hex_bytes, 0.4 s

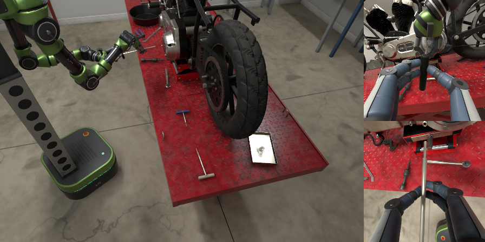R -244 948 1460, 41 84 37, 36 22 -90, 0, tips 0 -7 144, 12 7 145, -12 5 146. L -396 949 1420, 95 -13 28, 30 30 -90, 10, tips 0 13 144, 12 -14 146, -12 -14 146. Base. Camera 1906, 2 76 65, 100 -2 0

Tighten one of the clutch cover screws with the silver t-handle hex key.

8DC813878800800800FFF8008008008008008008008008008027F38FC7EB78A682FFF800800800800800800800800800800800800
